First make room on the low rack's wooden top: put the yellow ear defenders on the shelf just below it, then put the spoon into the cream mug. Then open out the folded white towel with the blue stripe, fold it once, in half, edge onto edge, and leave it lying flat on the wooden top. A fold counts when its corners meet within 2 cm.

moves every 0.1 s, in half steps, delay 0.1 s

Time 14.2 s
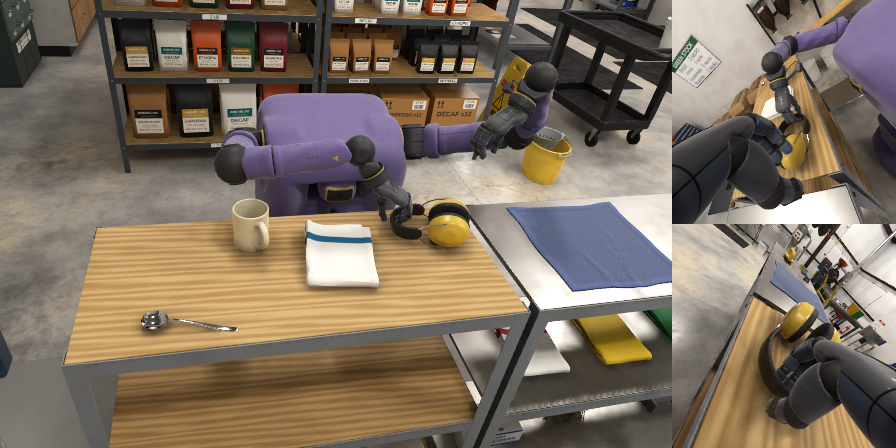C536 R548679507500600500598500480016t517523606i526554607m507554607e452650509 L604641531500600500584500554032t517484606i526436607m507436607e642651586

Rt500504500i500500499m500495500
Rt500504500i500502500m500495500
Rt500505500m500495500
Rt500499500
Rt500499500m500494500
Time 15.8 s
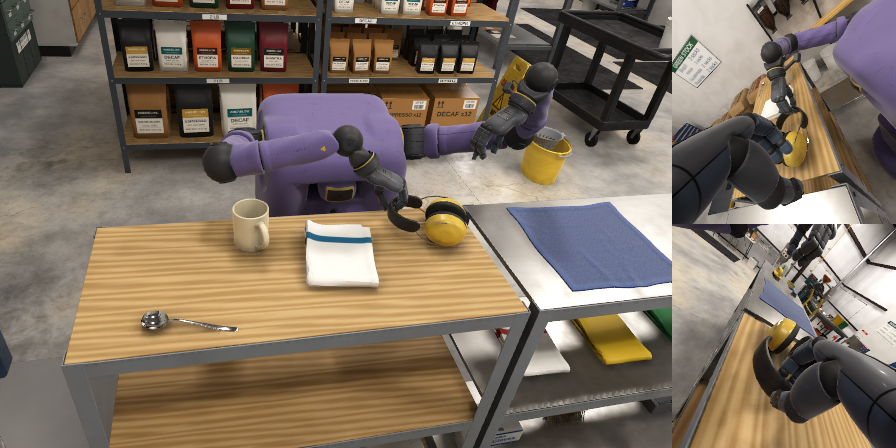C536 R543667508518598496596482479004t517532604i526552608m507552608e440648510 L604641531500600500584500554032t517484606i526436607m507436607e642651586

R446422514495506475500t504528485i500471480m500481489
R466450508497504483500t504526486i500470479m500479488
R487480504
hold
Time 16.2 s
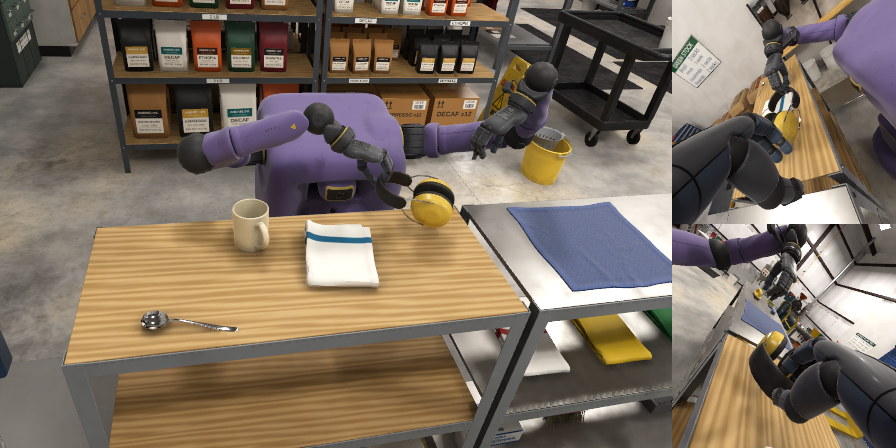C536 R535654510531595492592468476004t517534603i526553608m507553608e431646513 L604640531500600500584500554032t517484606i526436607m507436607e642651586

R500498502
hold
hold
R498498502498500498500
Rt504525487i500470479
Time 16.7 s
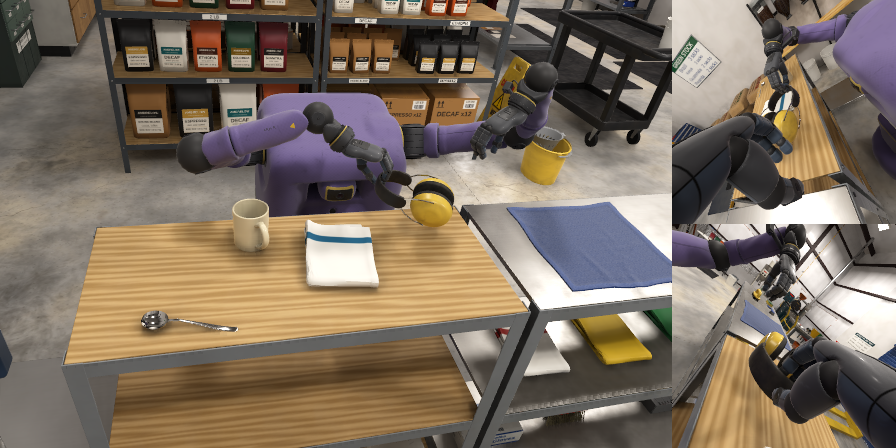C536 R535654510531595492592468476004t517534603i526553608m507553608e431646513 L604641531500600500584500554032t517484606i526436607m507436607e642651586

hold
R498496502
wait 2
R457476502499502496500
R414454499497502493500
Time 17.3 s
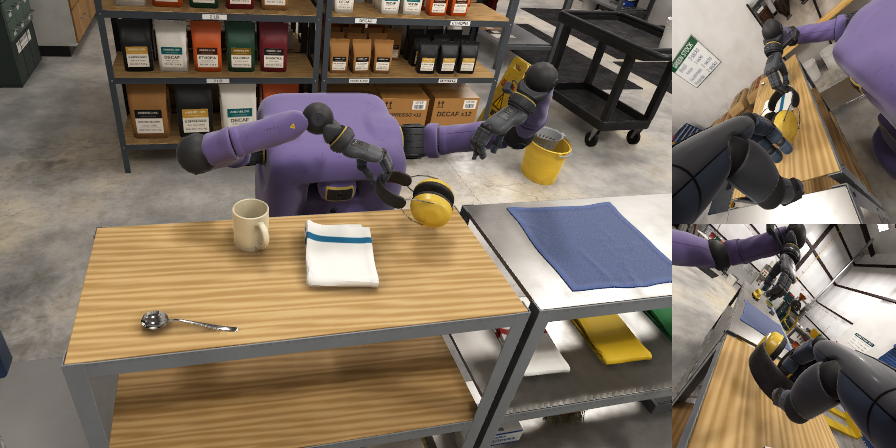C536 R532653510532594491591467476004t517534603i526553608m507553608e428647513 L604641531500600500584500554032t517484606i526436607m507436607e642651586

R396446500498502491500t503525488i500469478m500479488
R400450501497502493500e425510530
R402450499497502493500e430508535 Le498496498
R400448501497502493500
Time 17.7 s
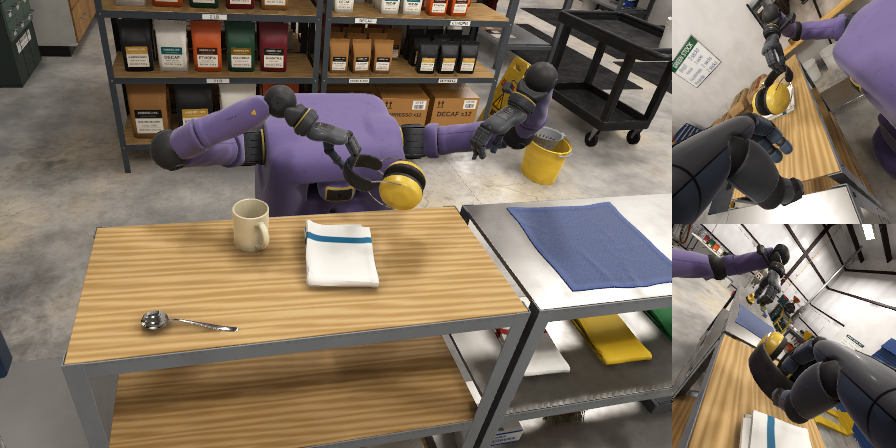C536 R510642509536593489589463475004t517533603i526553608m507553608e410649520 L604641531500600500584500554032t517484606i526436607m507436607e642651586

R399452504497502493500
R399456506497502493500
R398462508497502495500
R398470512499502496500e444522544
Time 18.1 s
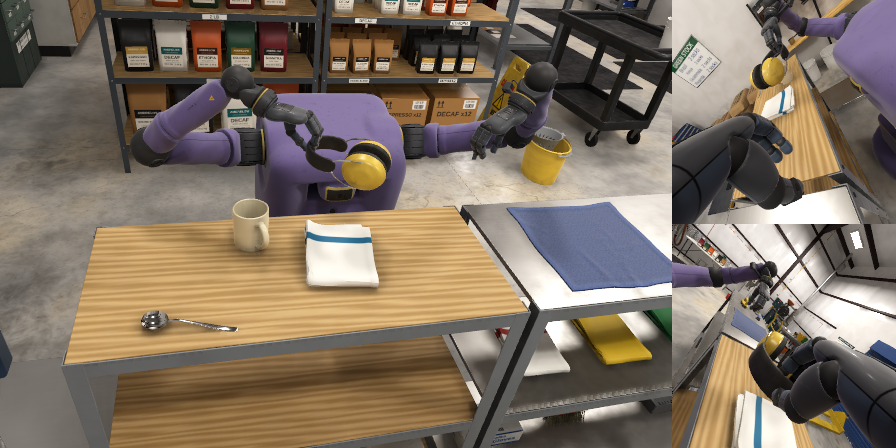C536 R488633510539591487587459474004t517533603i526553608m507553608e397653528 L604640531500600500584500554032t517484606i526436607m507436607e642651586

R395476518501502494500e443522552
R393482524503500495500t503524488m500479487
R395490528505498497500
R398498531505498497500
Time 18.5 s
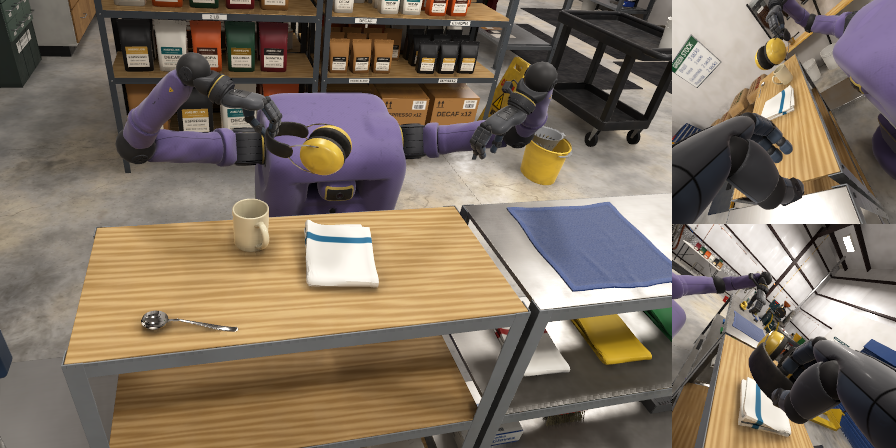C536 R464630515541590489586457473004t517533603i526552608m507552608e385659540 L603640531500600500584500554032t517484606i526436607m507436607e642651586

R398502533505498497500
R397504535505500497500
R399504535507500497500
R399504535505498497500
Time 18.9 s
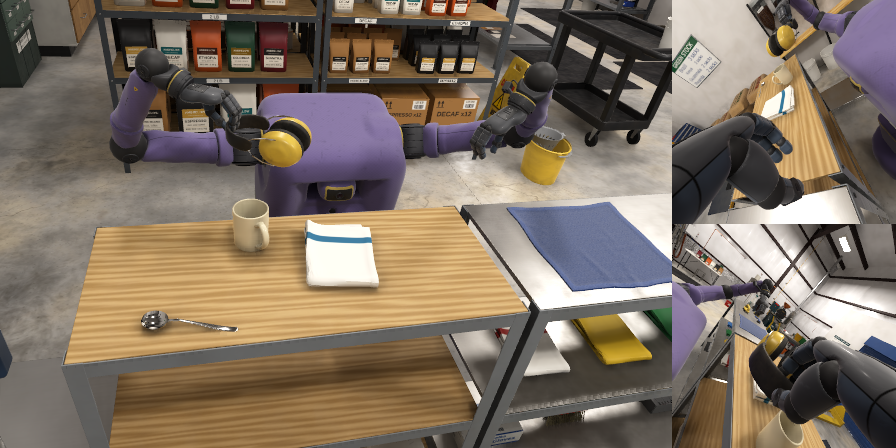C536 R442632522543590493586457472004t517533603i526552608m507552608e376666553 L603640531500600500584500554032t517484606i526436607m507436607e642651586

R399506535505498497500 L500498502
R399512535505498497500t503524489m500479487
R404526532505498497500
R411542527505498497500e484530562
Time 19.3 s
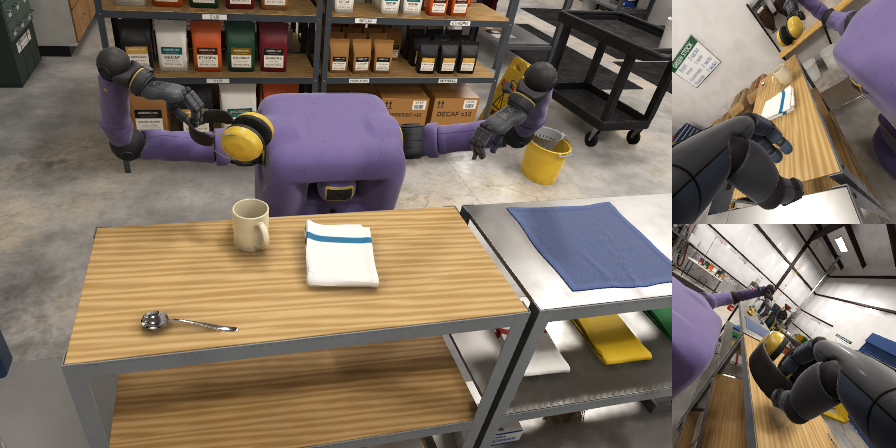C536 R419636530545589496585456472004t517533603i526552608m507552608e371672567 L603640531500600500584500554032t517484606i526436607m507436607e642651586

R427564520502494500500e488532561
R444580515497488505500
R464592509494486509500
R479600502494486509500
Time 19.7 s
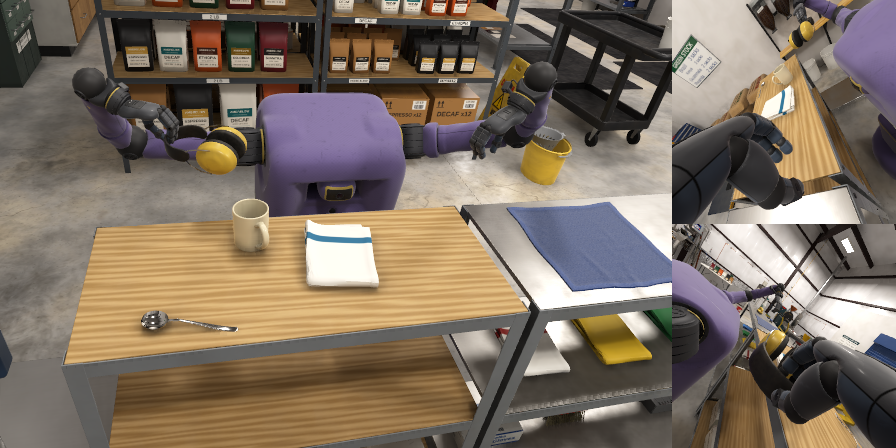C536 R407651533543590499588458477004t517532604i526552608m507552608e370677578 L603640531500600500584500554032t517484606i526436607m507436607e642651586

R490602498495486507500
R495604497495486507500e503524535
R495604497495486507500
R495602497493488507500
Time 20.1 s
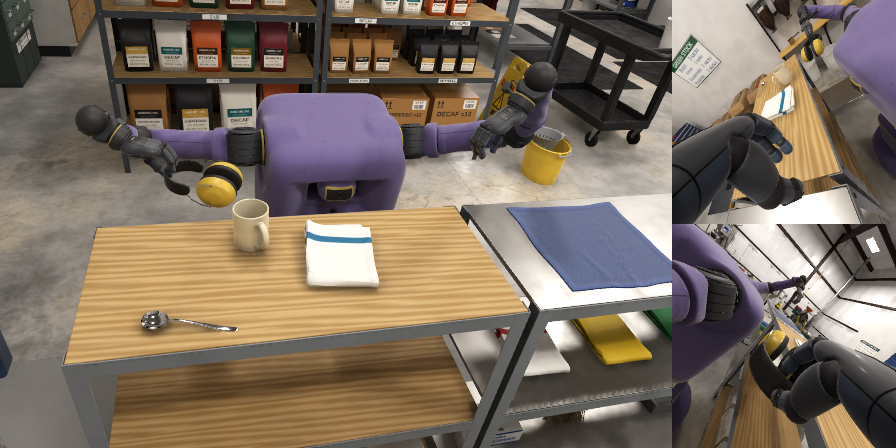C536 R404678532536593500593464490004t517532604i526552608m507552608e370684591 L603641531500600500584500554032t517484606i526436607m507436607e642651586

R495602497493488507500
R497600495495488507500
R502602492495486507500e502514502
R509600487493488507500t503524490i500470478m500479487
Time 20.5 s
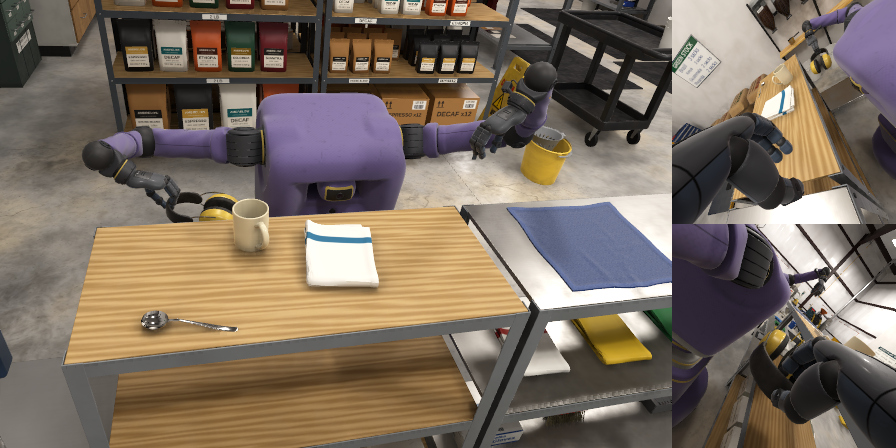C536 R404701530530595499595470500004t517532604i526552608m507552608e371687596 L603640531500600500584500554032t517484606i526436607m507436607e642651586

R518592481493492505500
R527582477495500503500
R534568474496516497500
R536556472497530493500t504526488i500471478e502512509
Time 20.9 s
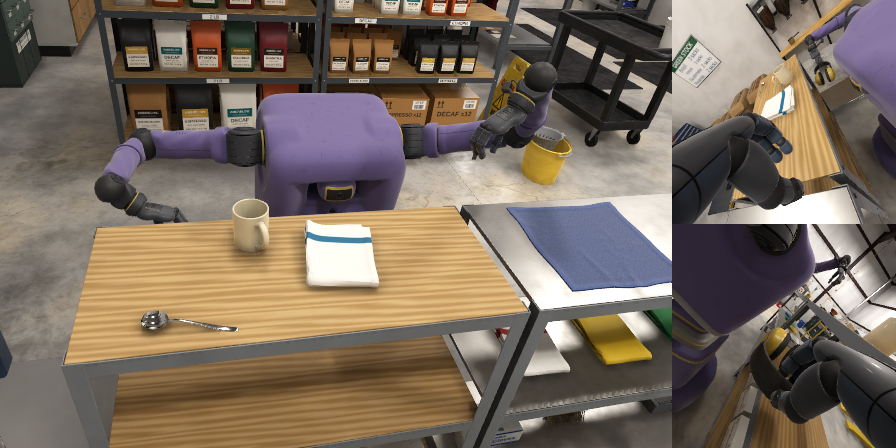C536 R408719525527596496596473502004t517531604i526551607m507551607e371688595 L603640531500600500584500554032t517484606i526436607m507436607e642651586

R541546469498536491500e502514509
R547542467498536491500e502512502 Le499498496
R552538463496536489500
R557536460496536489500
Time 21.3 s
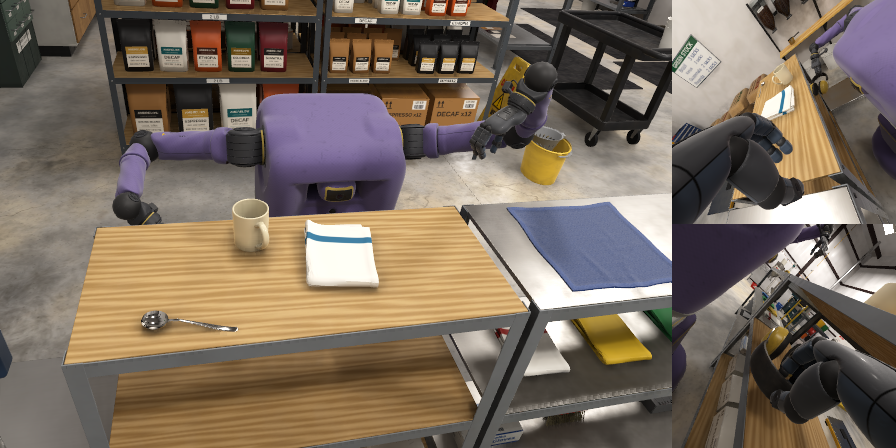C536 R419732516530594486591467475004t517531604i526551607m507551607e372690596 L603640531500600500584500554032t517484606i526436607m507436607e642651586

R559534459498536489500
R559534459498536489500
R559534459496536491500
R557530460496534491500
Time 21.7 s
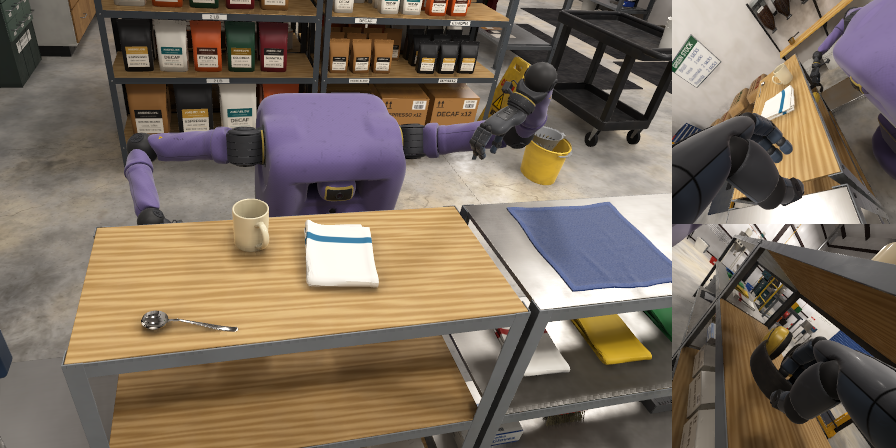C536 R432741506531592477579462452004t517531604i526551607m507551607e371689589 L603641531500600500584500554032t517484606i526436607m507436607e642651586

R540520473497524493500
R521508486499514496500
R514502493499510496500
R512500492497508495500
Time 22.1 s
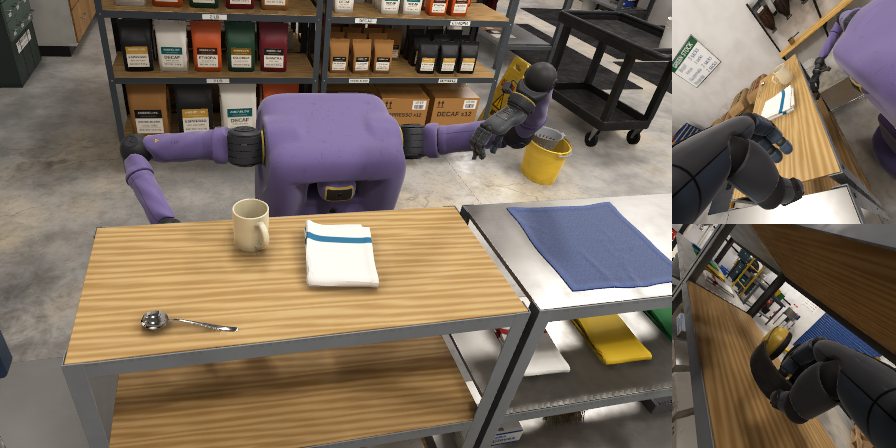C536 R438745501530591472570459442004t517531604i526550607m507551607e370685581 L603640531500600500584500554032t517484606i526436607m507436607e642651586

R512502492496506497500
R512502492498506498500
R513502494498508498500
R515500495496508497500
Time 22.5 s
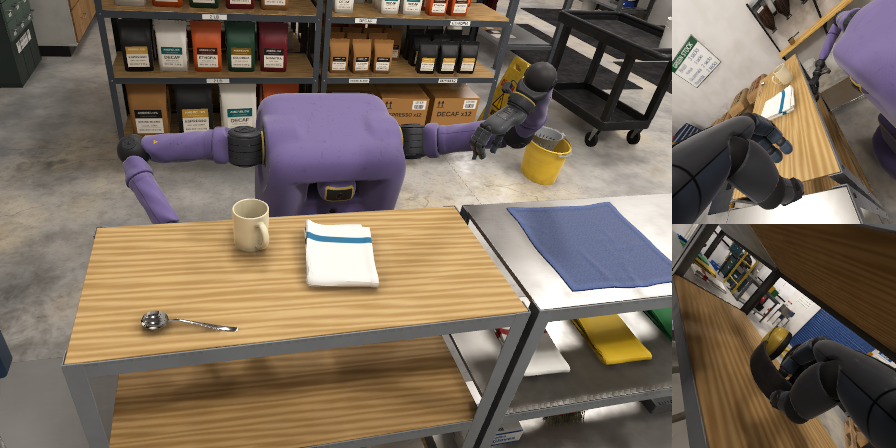C536 R441747499529591470567458438004t517531604i526550607m507551607e370682576 L603640531500600500584500554032t517484606i526436607m507436607e642651586

R515500495496506497500e504476458 Le498502498
R518504491499508496500
R534518484499518494500
R542530476497526493500
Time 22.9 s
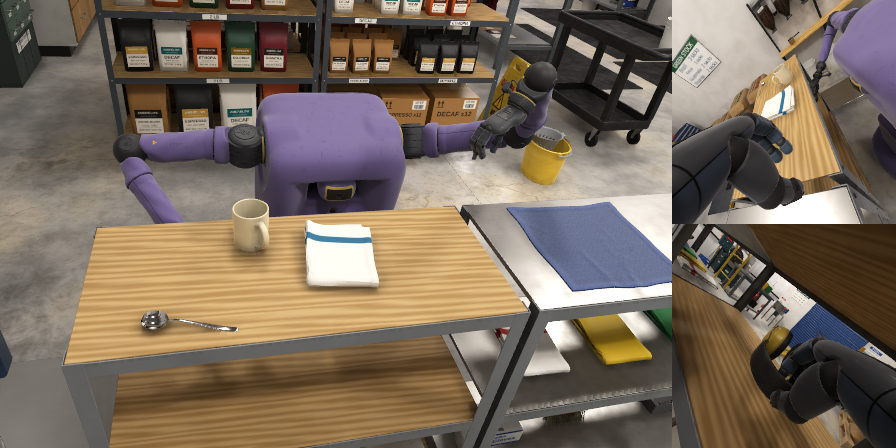C536 R445750496529590467560456433004t517531604i526550607m507550607e371680566 L603640531500600500584500554032t517484606i526436607m507436607e642651586

R537536479499522496500
R527536485500510500500
R522536490502502502500
R519538496e517528465
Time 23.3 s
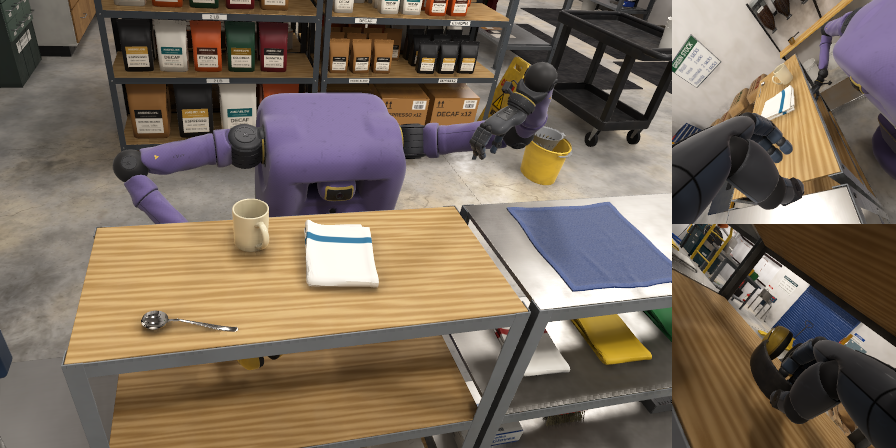C536 R452759492526590465553457427004t517531604i526550607m507550607e376685554 L603640531500600500584500554032t517484606i526436607m507436607e642651586

R515540497502500500500e518530469
R515542497502500502500e518528469
R517540495502500502500
R517540497
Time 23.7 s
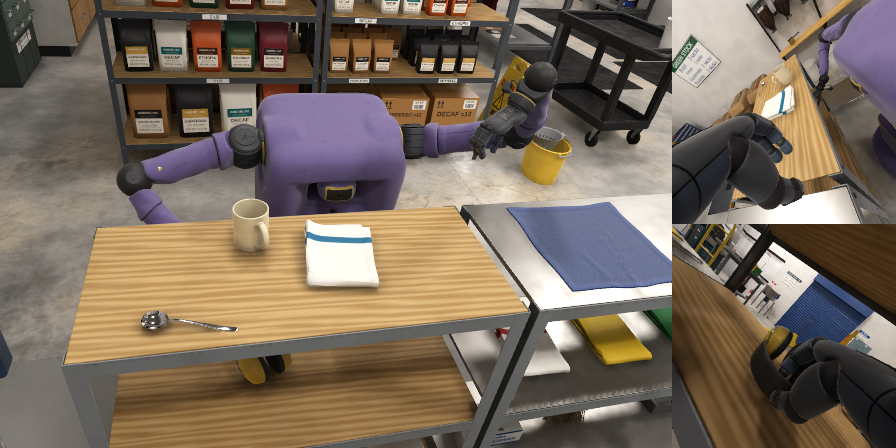C536 R455768491524591467554459426004t517531604i526550607m507550607e378690549 L603641531500600500584500554032t517484606i526436607m507436607e642651586

R510528500500500500500
R504510501
Rt503528487i500472478m500480487
hold
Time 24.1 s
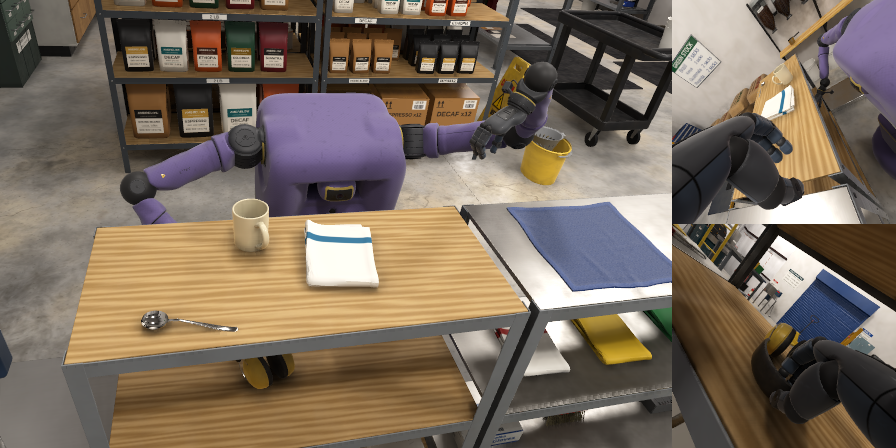C536 R457774491524592468554460426004t517530605i526550606m507550607e381694545 L603640531500600500584500554032t517484606i526436607m507436607e642651586

hold
hold
R502494502500500500500
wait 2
R500496500
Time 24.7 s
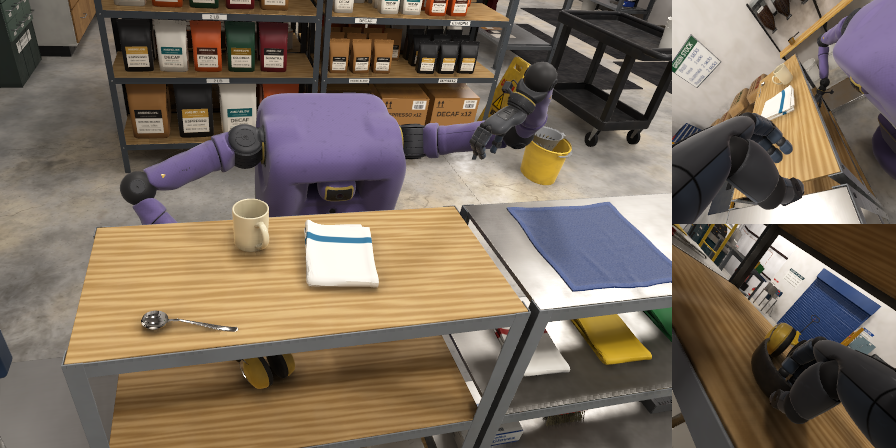C536 R457773491523592469554461426004t517530605i526550606m507550606e382694545 L603641531500600500584500554032t517484606i526436607m507436607e642651586

R500500500
R502504500t502522491i500478485m500485492
Rt500508498i500492496m500495498
R500498502t500499500i500501500m500501500
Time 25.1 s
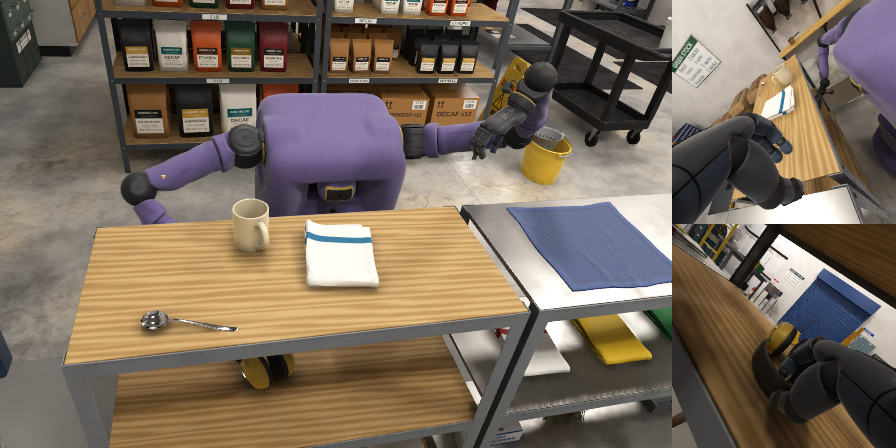C536 R457774491523592469554461426005t517530605i526550606m507550607e382695544 L603641531500600500584500554032t517484606i526436607m507436607e642651586

Rt500497500i500503500m500503500
R500498502500500500500t500495500i500505500m500505500
Rt500488500i500512499m500512499
hold
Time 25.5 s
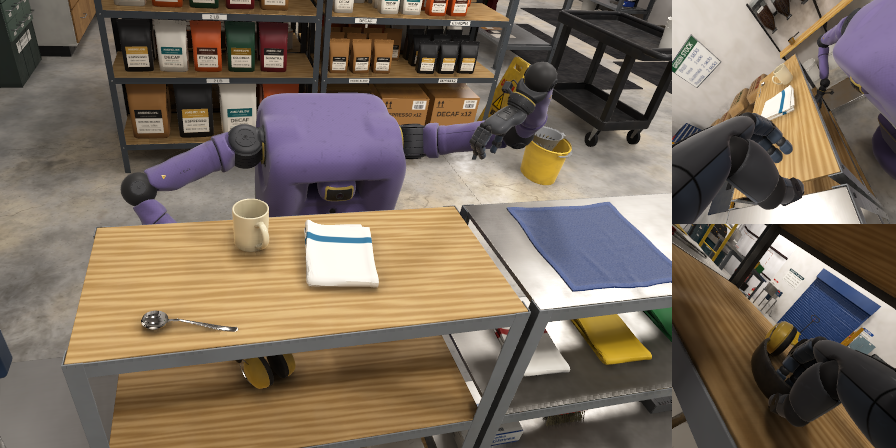C536 R457774491523592469554461426014t517525605i526555607m507555607e382695544 L603640531500600500584500554032t517484606i526436607m507436607e642651586

Rt500494501i500506500m500506500
Rt500499500
hold
R498492502t500499500
R497464504t500499500
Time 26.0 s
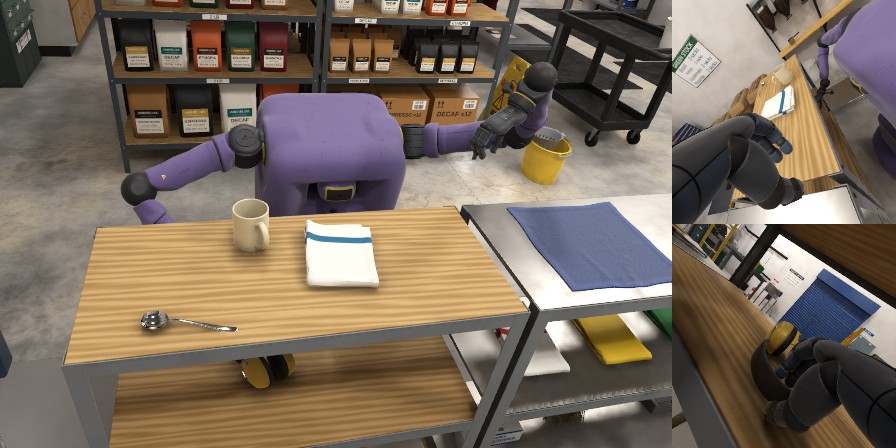C536 R457774491523592469554461426030t517518605i526563607m507563607e382694545 L603641531500600500584500554032t517484606i526436607m507436607e642651586

R495432507i500501500m500501500
R490420510
R483424513498498502500
R467436522495486507500
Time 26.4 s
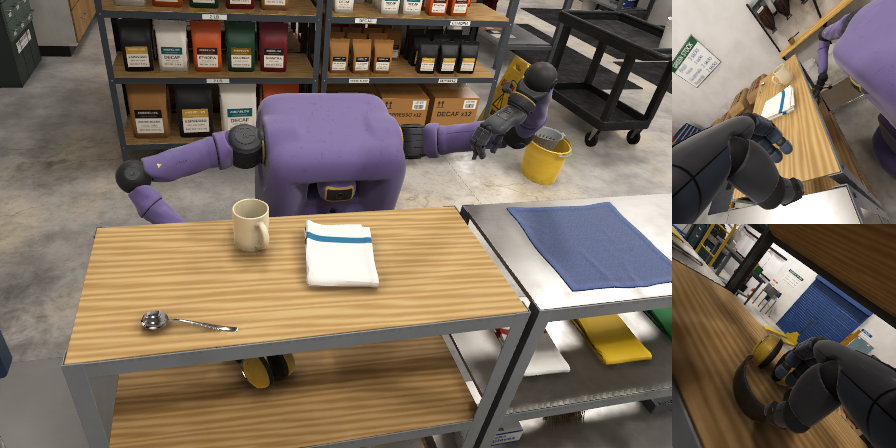C536 R455759493523592468555461426032t517517605i526564607m507564607e376686552 L603640531500600500584500554032t517484606i526436607m507436607e642651586

R456452526490478510500
R470472518493484507500
hold
hold
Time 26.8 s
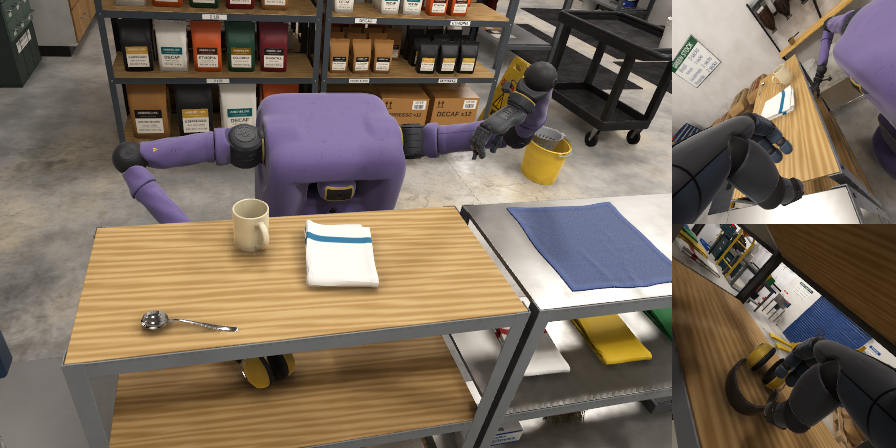C536 R449752496522592466565460435032t517517605i526564607m507564607e373681562 L603640531500600500584500554032t517484606i526436607m507436607e642651586

hold
hold
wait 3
R498500502
hold
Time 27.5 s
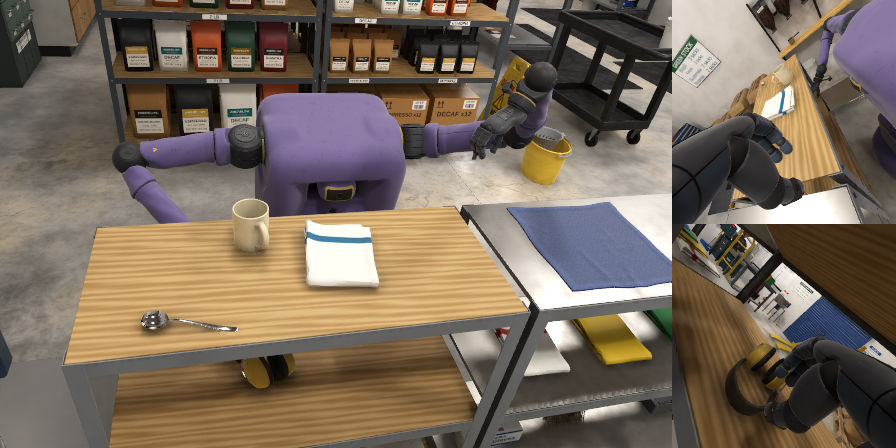C536 R449752496522592466564461435032t517517605i526564607m507564607e373681562 L603641531500600500584500554032t517484606i526436607m507436607e642651586

R500498502
hold
R484490511495492503500
R456476526490480510500
R438466535487472514500
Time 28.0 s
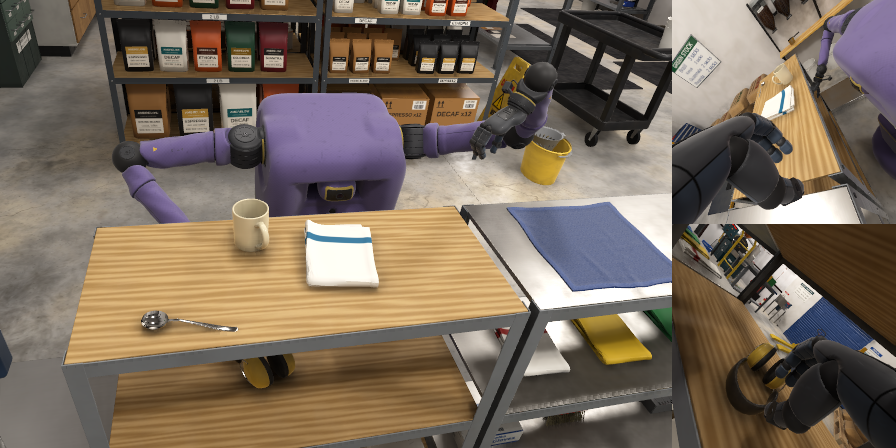C536 R446751498522591465568461438032t517517605i526564607m507564607e371679568 L603641531500600500584500554032t517484606i526436607m507436607e642651586

R431466539487470516500
R431470539487470516500i500499500m500499500e497514597
R431470539487468514500e503514586
R433468540487468514500
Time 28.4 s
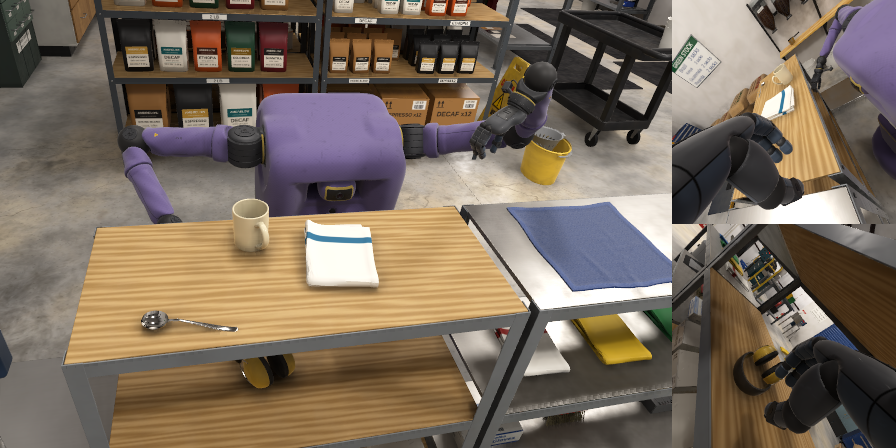C536 R432745505519590461583464457032t517517605i526564607m507564607e370680585 L603640531500600500584500554032t517484606i526436607m507436607e642651586

R433468540487468516500
R433466538487468516500
R438464535487470514500
R445462532487470514500
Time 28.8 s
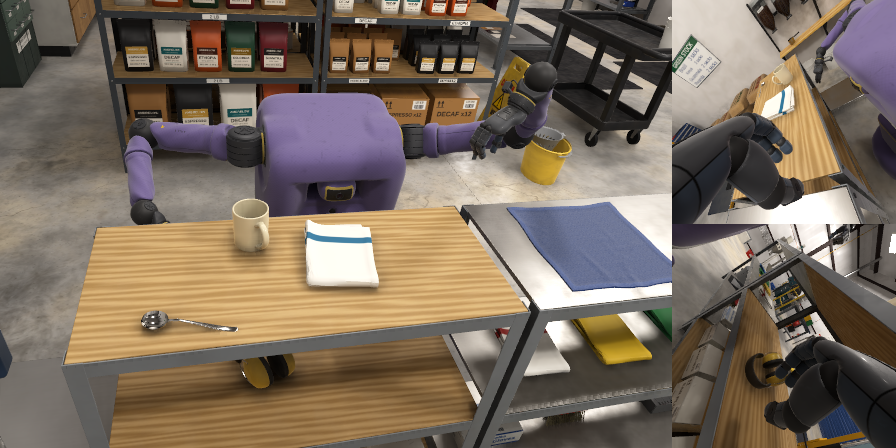C536 R416737514519588456595472485031t517517605i526563607m507563607e373682603 L603640531500600500584500554032t517484606i526436607m507436607e642651586

R453458529487470516500
R462450525491470515500
R471440521498474512500
R485424515509482508500
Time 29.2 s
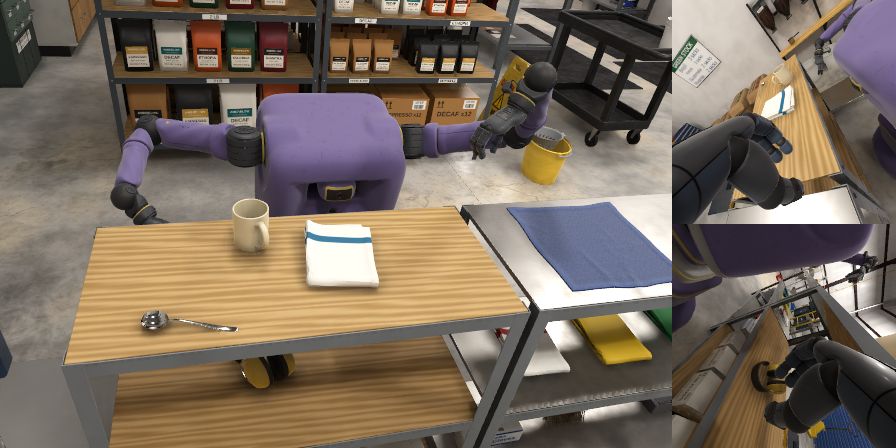C536 R406727520521586453598482509031t517517605i526563607m507563607e373681607 L603640531500600500584500554032t517484606i526436607m507436607e642651586

R500406508522490502500
R518396500529494500500
R534396492527496499500
R541398488525496499500
